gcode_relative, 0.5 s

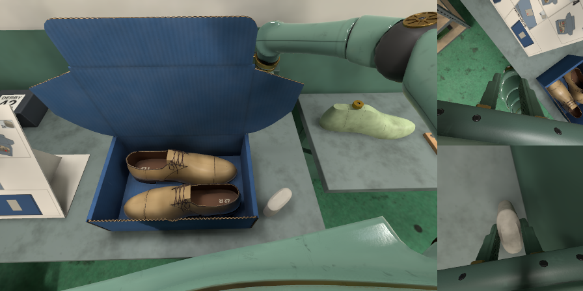R 625 -257 60, 17 -3 -98, 96 -23 18, 32. L 235 456 357, 17 1 -99, 49 -87 8, 30. Base. Head -12 57. Camera 122 -14 547, 53 -11 -84, -20 -98 0

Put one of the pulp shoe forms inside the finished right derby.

T1 G91 G1 X-7.1 Y-3.2 Z34.1 A0.0 B0.0 C0.0 S27.0
